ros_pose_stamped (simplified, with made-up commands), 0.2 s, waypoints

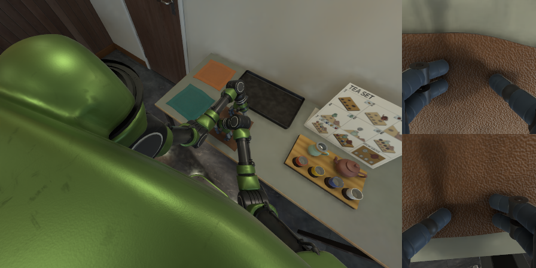R 443 150 18, 0 -2 -100, 0 -100 2, 42, tips 0 -28 144, 12 29 146, -12 32 146. L 614 149 19, 1 2 -100, 1 -100 -2, 43, tips 0 30 145, 12 -30 146, -12 -30 146. Base. Head 37 65. Camera 80 37 808, 33 25 -91, 61 -80 0
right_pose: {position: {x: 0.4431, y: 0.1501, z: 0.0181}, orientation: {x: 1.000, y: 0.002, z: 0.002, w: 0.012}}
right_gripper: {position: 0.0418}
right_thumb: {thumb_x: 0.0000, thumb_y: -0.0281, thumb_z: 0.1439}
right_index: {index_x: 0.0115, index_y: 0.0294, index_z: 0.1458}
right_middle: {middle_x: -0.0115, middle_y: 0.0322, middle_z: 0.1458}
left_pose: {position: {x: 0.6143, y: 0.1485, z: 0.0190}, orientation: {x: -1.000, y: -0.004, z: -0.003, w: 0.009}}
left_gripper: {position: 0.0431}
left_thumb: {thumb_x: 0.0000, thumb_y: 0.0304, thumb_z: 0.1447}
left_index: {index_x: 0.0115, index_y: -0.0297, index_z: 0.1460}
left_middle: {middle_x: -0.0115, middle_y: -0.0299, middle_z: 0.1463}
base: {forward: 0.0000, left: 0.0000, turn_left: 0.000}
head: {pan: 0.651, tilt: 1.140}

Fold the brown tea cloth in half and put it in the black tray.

right_pose: {position: {x: 0.4432, y: 0.1502, z: 0.0149}, orientation: {x: 1.000, y: 0.002, z: 0.001, w: 0.012}}
right_gripper: {position: 0.0148}
right_thumb: {thumb_x: 0.0000, thumb_y: -0.0131, thumb_z: 0.1409}
right_index: {index_x: 0.0115, index_y: 0.0164, index_z: 0.1438}
right_middle: {middle_x: -0.0115, middle_y: 0.0172, middle_z: 0.1437}
left_pose: {position: {x: 0.6142, y: 0.1486, z: 0.0164}, orientation: {x: -1.000, y: -0.004, z: -0.002, w: 0.011}}
left_gripper: {position: 0.0148}
left_thumb: {thumb_x: 0.0000, thumb_y: 0.0134, thumb_z: 0.1397}
left_index: {index_x: 0.0115, index_y: -0.0167, index_z: 0.1430}
left_middle: {middle_x: -0.0115, middle_y: -0.0159, middle_z: 0.1433}
base: {forward: 0.0001, left: 0.0001, turn_left: 0.000}
